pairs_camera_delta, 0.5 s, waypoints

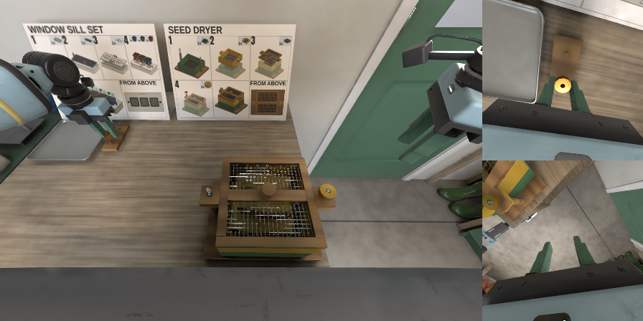R 307 -25 312, 0 59 81, 46 -72 53, 42. L -438 -90 567, 0 59 81, 100 1 -1, 29. Base. Head 0 54. Camera 449, 0 -59 -81

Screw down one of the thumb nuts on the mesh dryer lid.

R: position x=-43 y=+26 z=-15 rotation rx=+0.1 ry=-22.6 rz=-31.3 | L: position x=+8 y=-69 z=-105 rotation rx=-0.1 ry=-0.2 rz=-0.5 grip=-29
